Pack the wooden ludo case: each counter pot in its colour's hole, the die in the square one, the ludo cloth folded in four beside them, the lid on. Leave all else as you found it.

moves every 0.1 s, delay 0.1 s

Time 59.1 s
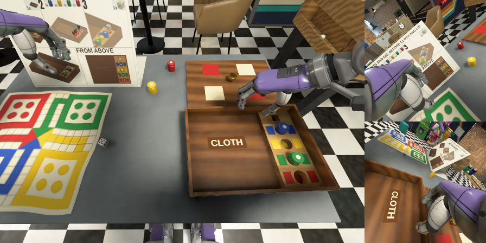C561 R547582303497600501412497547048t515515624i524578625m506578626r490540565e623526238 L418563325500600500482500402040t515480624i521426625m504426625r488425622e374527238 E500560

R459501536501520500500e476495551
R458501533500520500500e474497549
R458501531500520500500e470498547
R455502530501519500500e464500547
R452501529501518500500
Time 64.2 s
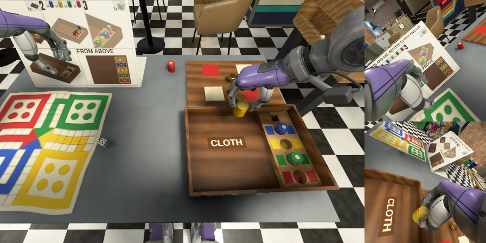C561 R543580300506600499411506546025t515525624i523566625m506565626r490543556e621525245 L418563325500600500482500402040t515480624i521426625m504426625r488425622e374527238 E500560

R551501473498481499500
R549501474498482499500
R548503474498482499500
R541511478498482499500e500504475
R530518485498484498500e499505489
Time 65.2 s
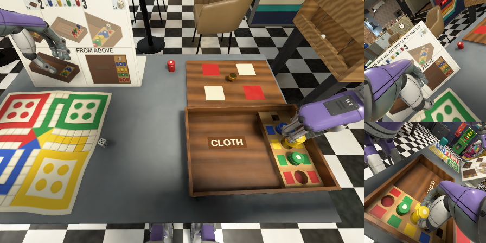C561 R577589281508600500400508497025t515525624i523566625m506565626r490543556e625527219 L418562325500600500482500402040t515480624i521426625m504426625r488425622e374526238 E500560

hold
R500504500500500499500
R500508500
R500508500500501500500
R501507500500501502500
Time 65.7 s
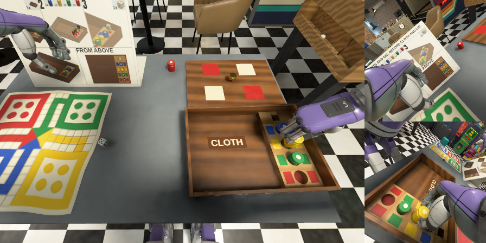C561 R577591281509600500400509497025t515525624i523566625m506565626r490543556e625527220 L418562325500600500482500402040t515480624i521426625m504426625r488425622e374526238 E500560

R502507500500500504500
R502508500500500505500
R502509500500500505500
R502510500500500504500
R501507500
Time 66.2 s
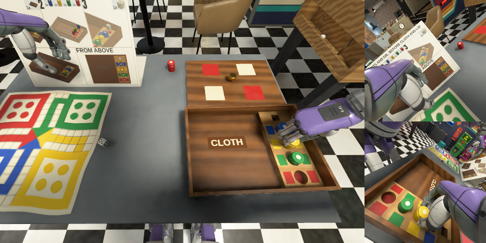C561 R577595281503600500400503497025t515525624i523566625m506565626r490543556e625528219 L418562325500600500482500402040t515480624i521426625m504426625r488425622e374526238 E500560

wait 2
R500500500
Rt501509498i500496499m500495498
R499500500t500503500i500499500m500498500
Rt500499500i500501500m500501500
R499500500t500499500i500502500m500501500
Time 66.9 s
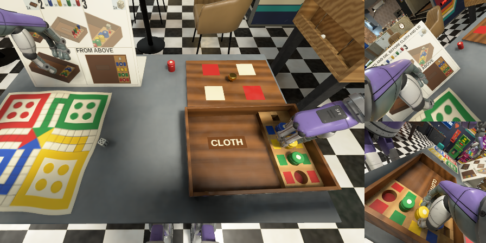C561 R577597281501600500400501497027t515524625i524566626m506565626r490543556e625528220 L418562325500600500482500402040t515480624i521426625m504426625r488425622e374526238 E500560

Rt500499500i500502500m500502500
Rt500498500i500503500m500502500
R500498500t500495500i500505500m500507500r500499501
R500489500t500491500i500510500m500512499r500499505
R499478501t500494500i500508500m500510499r500499505
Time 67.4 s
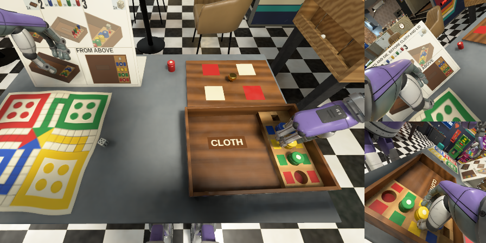C561 R577595281501600500400501497040t515518625i524574626m506573626r490542558e625528219 L418562325500600500482500402040t515480624i521426625m504426625r488425622e374526238 E500560

R495467505500501500500r500499505
R488464512500502500500m500501500r500499505
R476475524500504500500r500499504
R465490534499507500500r500499503
R460498540500508501500e493495548 Le499500500
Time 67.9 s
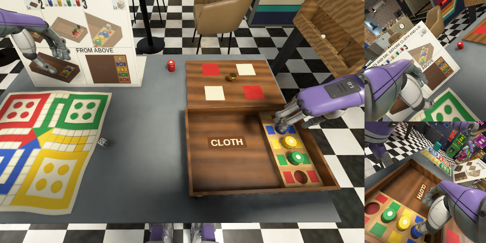C561 R568582291501600500400501503048t515515625i524578626m506579625r490540565e625527229 L418562325500600500482500402040t515480624i521426625m504426625r488425622e374527238 E500560

R459501540500508501500e490493548
R460501540501508500500
R458502540501509500500
R459501540501509500500
R458501541501508501500
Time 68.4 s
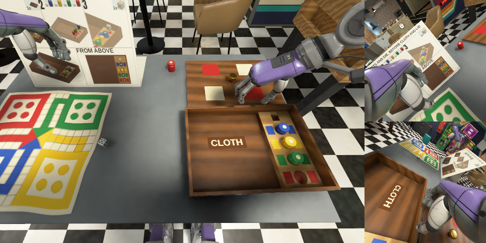C561 R549582310501600500401501517048t515515625i524578626m506579625r490540566e619525250 L418563325500600500482500402040t515480624i521426625m504426625r488425622e374527238 E500560

R459502541501508501500e472495543
R459502541501508500500e469494541
R459501541501508500500e466495539
R459502540501509500500e463497537
R459502541501509500500e460498534
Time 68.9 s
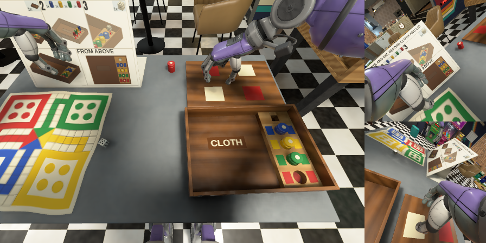C561 R527583332500600499405501531048t515515625i524578626m506579625r490540566e603523273 L418563325500600500482500402040t515480624i521426625m504426625r488425622e374527238 E500560

R459501542501508500500e457501532
R459502541501508500500e454501529
R459502541501508500500e451502526
R459501541501509501500
R460504540501509500500
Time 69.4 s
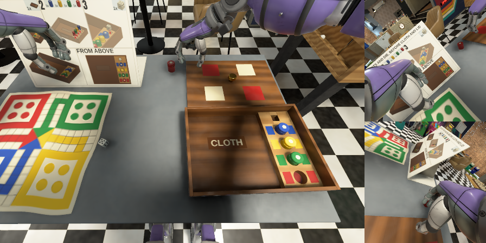C561 R503583355500600499411501546048t515515625i524578626m506579625r490540566e574524292 L418563325500600500482500402040t515480624i521426625m504426625r488425622e374527238 E500560

R461506540502509500500
R465513536501509500500
R478520523501507500500
R491522511502505499500
R499516505
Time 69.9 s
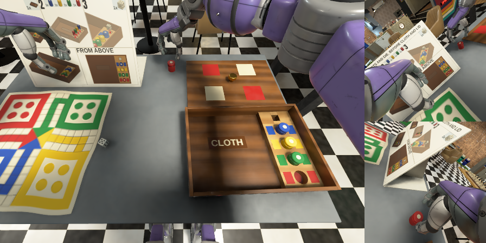C561 R489589369500600499418500557048t515515625i524578626m506579625r490540566e551530297 L418563325500600500482500402040t515480624i521426625m504426625r488425622e375527238 E500560

R499506502501501500500
hold
hold
R501508500t500503500i500497500m500497500
R502515500t500506500i500495500m500495500
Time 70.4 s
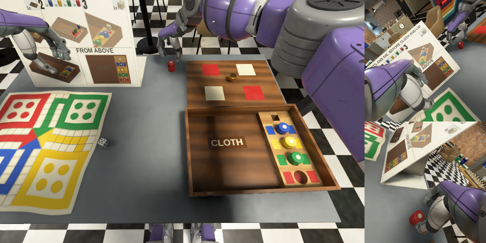C561 R489592370500600500419500558047t515516625i524578626m506578625r490540566e549532297 L418563325500600500482500402040t515480624i521426625m504426625r488425622e374527238 E500560

R501518500i500495500m500495500
R500515500t500505500i500494500m500495500
R500509500t500505500i500494500m500495500
Rt500505500i500494500m500495500
R500500500t500505500i500494500m500495500
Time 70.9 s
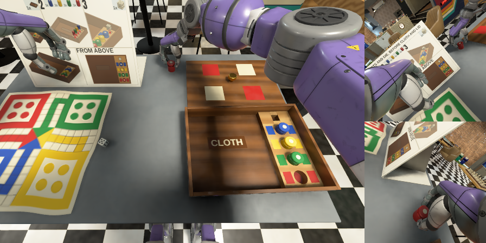C561 R489599370500600500419500558032t515523625i524569626m506570625r490540566e548536296 L418563325500600500482500402040t515480624i521426625m504426625r488425622e374527238 E500560

Rt500505500i500494500m500495500
Rt500500499i500499500m500495500
R500499500t501504499i499497499m500499499e500495500
R500490500t501509498i499495499m500498499r500500499
R500477500500499500500t501514497i499494498m500497498r500500497
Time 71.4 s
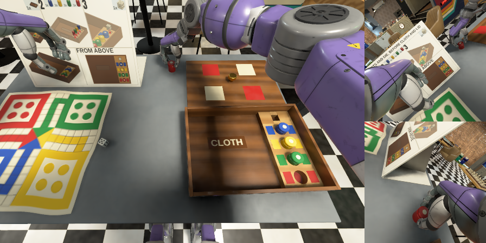C561 R489597370500600500419500558027t515524625i524566626m506566625r490540566e548534297 L418563325500600500482500402040t515480624i521426625m504426625r488425622e374527238 E500560

R502464498500497500500t501515497i499493498m500495498
R505457494500494499500r500500497
R516464481500493499500t502513497r500500497
R527479466499493499500e553476492
R536491458499493499500r500500497
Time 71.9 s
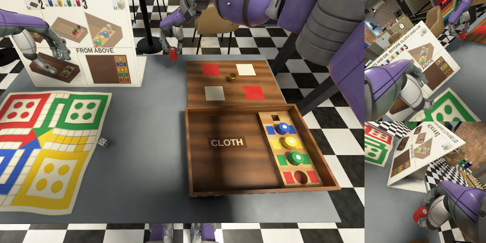C561 R493581365501600501414501551025t514526625i524566626m507566625r490540561e557526297 L418563325500600500482500402040t515480624i521426625m504426625r488425622e375527238 E500560

R537497455499493499500
R536501455498493499500r500501497
R536501454498493499500e549494476
R536502454498493500500e546495473
R536501455499493500500r500501499
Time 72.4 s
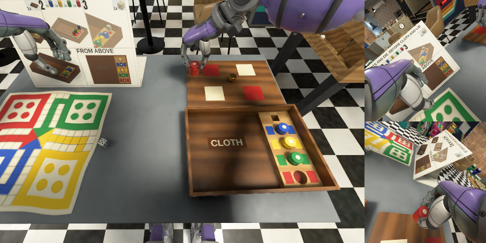C561 R512579341503600500408503540025t515526625i524566626m507566625r490541557e586519286 L418563325500600500482500402040t515480624i521426625m504426625r488425622e374527238 E500560

R536501455499494499500
R537501455498494499500
R536501456498493499500r500501499
R537501455499493499500e534502460
R537502454499493499500
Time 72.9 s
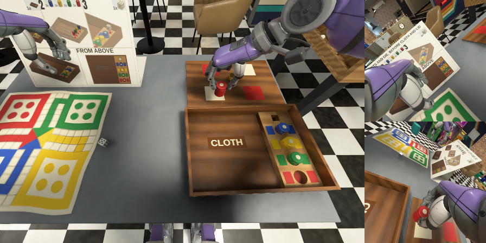C561 R531579317504600500404504529025t515526625i524566626m507566625r490542556e607520268 L418563325500600500482500402040t515480624i521426625m504426625r488425622e374527238 E500560

R536501455499493499500
R537501454498493498500
R537501455498493498500
R537501454498493499500
R537501454499494499500
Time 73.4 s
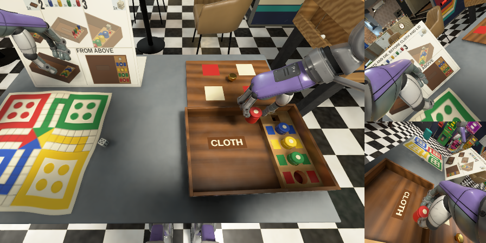C561 R550580293506600500402506517025t515526625i524566626m507566625r490543556e622523242 L418563325500600500482500402040t515480624i521426625m504426625r488425622e374527238 E500560

R536501455499494499500
R536501455498493499500
R536501456498493499500e497515440
R536503457499493499500e492517442
R532510460499493499500e489514449
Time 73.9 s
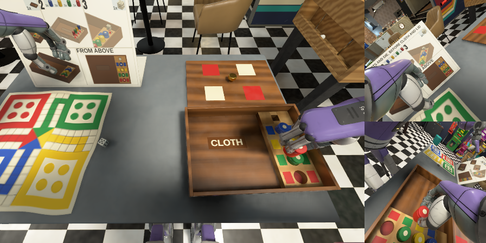C561 R569580269507600501400507505025t515526625i524566626m507566625r490543556e625530210 L418563325500600500482500402040t515480624i521426625m504426625r488425622e374527238 E500560

R526517467498494498500e489508463
R515522482498496498500
R506522494499498499500
R501515499
hold
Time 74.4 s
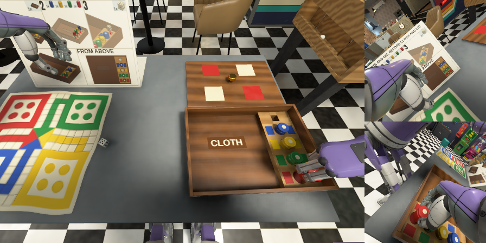C561 R578590258509600500400509497025t515526625i524566626m507566625r490543556e621534193 L418563325500600500482500402040t515480624i521426625m504426625r488425622e374527238 E500560

hold
hold
R501503501
R501506501499499500500
R501507501499499501500
R501507500500500502500
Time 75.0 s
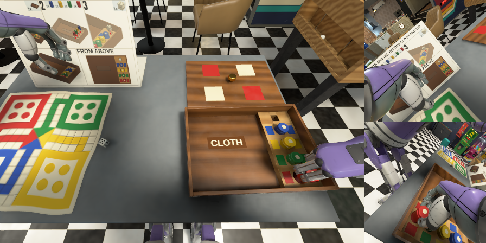C561 R578592258509600499400509496025t515526625i524566626m507566625r490543556e621534195 L418563325500600500482500402040t515480624i521426625m504426625r488425622e374527238 E500560

R501507500500501504500
R502508500500500505500
R502510500500500505500
R502510500500500504500
R501507500
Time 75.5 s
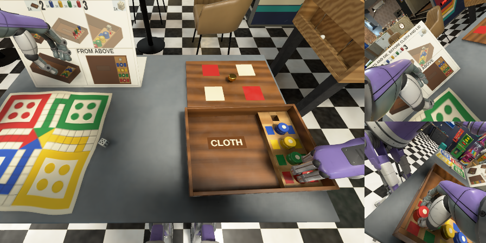C561 R578596258502600499400502497025t515526625i524566626m507566625r490543556e621534194 L418563325500600500482500402040t515480624i521426625m504426625r488425622e374527238 E500560

hold
hold
hold
Rt501507499i500496499m500498499
R499500500t500499500i500499500m500499500
Ri500501500m500501500
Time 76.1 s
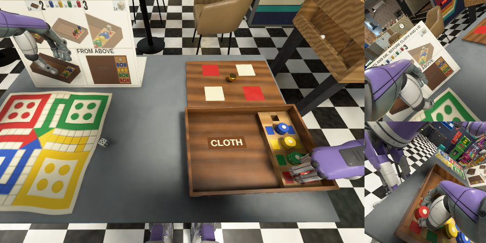C561 R578597258500600499400500497027t515525625i524566626m507566625r490543556e621534194 L418563325500600500482500402040t515480624i521426625m504426625r488425622e374527238 E500560

Rt500499500i500502500m500502500
Rt500499500i500503500m500503500
R500498500t500498500i500503500m500503500
R500491500t500493500i499508500m500508500r500499504
R500483500t501492500i499509500m500509500r500498506e498505496
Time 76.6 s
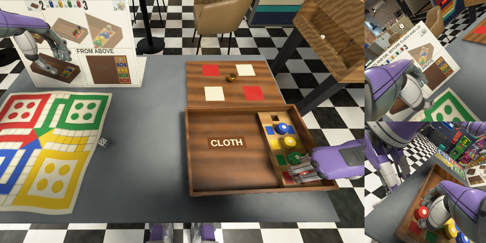C561 R578596258500600499400500497035t514521625i524572626m507571625r490542557e621534194 L418563325500600500482500402040t515480624i521426625m504426625r488425622e374527238 E500560

R500476500r500498507
R500472500r500499505
R500475500r500500504
R500481500
R500489500
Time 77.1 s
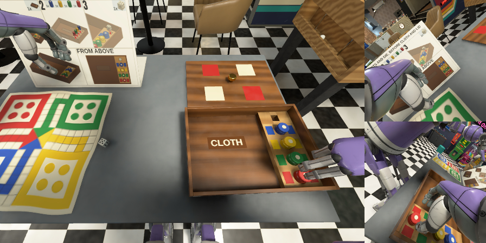C561 R578584258500600500400500497048t515515625i523578626m507578625r490541565e620535192 L418563325500600500482500402040t515480624i521426625m504426625r488425622e374527238 E500560

R500496500
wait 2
Rt500499500i500501500m499499500
Rt500494501i499508501m499491497
Rt500484501i496518501m498474480
Rt500477499i495522499m500468461
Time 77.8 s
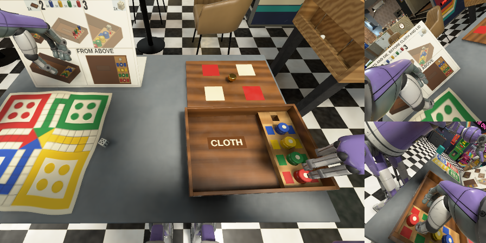C561 R578582258500600499400500497050t515513625i523581626m506576624r490541566e620534192 L418563325500600500482500402040t515480624i521426625m504426625r488425622e374527238 E500560

Rt500480497i494517496m501478457
Ri495509497
Rm500498490
Rm500500496
hold
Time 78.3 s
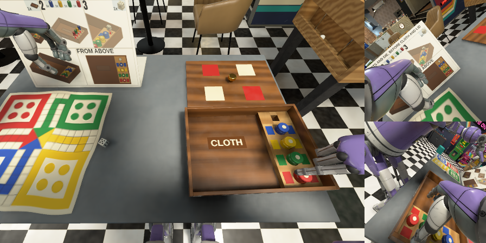C561 R578582258500600499400500497071t515488623i515606624m506543577r490541566e620534192 L418563325500600500482500402040t515480624i521426625m504426625r488425622e374527238 E500560

R495500504t500511502i500495502
R485500512500501501500t500516502i500489502
R474500521500502500500t500515501i500489501
R465501528500504500500t500511500i500488500
R459501533500504500500t500510500i500489500
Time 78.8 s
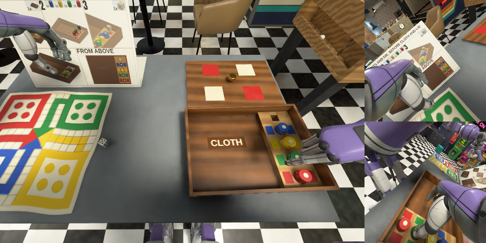C561 R571582264500600499400500499050t515504625i515594626m506544574r490541566e623533199 L418563325500600500482500402040t515480624i521426625m504426625r488425622e374527238 E500560

R456500535500504501500t500513500i500488500
R455500535501505501500t500512500i500489500
R454501534501505500500t500509500i500489500
R453500533501505500500t500500499i500497500
R452500532501505501500t500505499i501493499m500500498r500500498e484488561
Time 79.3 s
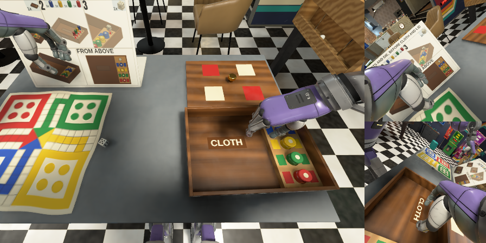C561 R545583284501600498400501508025t515520625i515576626m506544574r490541566e623525238 L418563325500600500482500402040t515480624i521426625m504426625r488425622e374527238 E500560

R452501529501505501500t500502500i500497500m501500500r500499500e479486558
R452500528501506500500t500502500i500496500m501500500
R450500526501506500500i499500500m500500501
R448500524502506501500r500500501
R447501520501506501500e462490545
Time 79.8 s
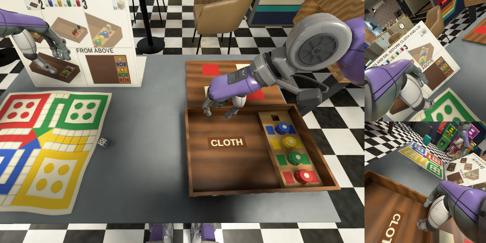C561 R521583297501600498401501516021t515522624i515572625m507544574r490540566e612519262 L418563325500600500482500402040t515480624i521426625m504426625r488425622e374527238 E500560

R447500517501505501500e458491542
R445500513501504500500e455493539
R444500508501504500500e452495535
R445501502501505501500e451494529
R443500496501505501500
